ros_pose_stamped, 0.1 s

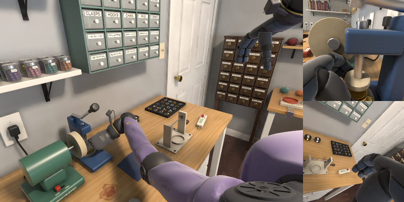R 408 69 1284, 0 0 -100, 100 0 0, 83, tips 17 -11 104, 26 92 107, 7 92 107. L 592 597 907, 30 65 -70, 84 -52 -13, 52, tips 17 -6 106, 26 -74 107, 7 -74 107. Camera -20 408 1377, 90 -12 -41, -14 -99 0
right_pose: {position: {x: 0.4083, y: 0.0691, z: 1.2842}, orientation: {x: -0.707, y: -0.707, z: 0.001, w: 0.000}}
right_gripper: {position: 0.0826}
right_thumb: {thumb_x: 0.0167, thumb_y: -0.0107, thumb_z: 0.1042}
right_index: {index_x: 0.0263, index_y: 0.0917, index_z: 0.1066}
right_middle: {middle_x: 0.0072, middle_y: 0.0917, middle_z: 0.1066}
left_pose: {position: {x: 0.5917, y: 0.5973, z: 0.9067}, orientation: {x: -0.817, y: -0.428, z: -0.305, w: 0.237}}
left_gripper: {position: 0.0525}
left_thumb: {thumb_x: 0.0172, thumb_y: -0.0055, thumb_z: 0.1057}
left_index: {index_x: 0.0263, index_y: -0.0736, index_z: 0.1068}
left_middle: {middle_x: 0.0072, middle_y: -0.0736, middle_z: 0.1068}

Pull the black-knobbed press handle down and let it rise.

right_pose: {position: {x: 0.4084, y: 0.0690, z: 1.2842}, orientation: {x: -0.707, y: -0.707, z: 0.001, w: 0.000}}
left_pose: {position: {x: 0.5815, y: 0.5739, z: 0.9089}, orientation: {x: -0.817, y: -0.427, z: -0.305, w: 0.237}}
left_gripper: {position: 0.0494}
left_thumb: {thumb_x: 0.0169, thumb_y: -0.0076, thumb_z: 0.1058}
left_index: {index_x: 0.0263, index_y: -0.0731, index_z: 0.1068}
left_middle: {middle_x: 0.0072, middle_y: -0.0732, middle_z: 0.1068}
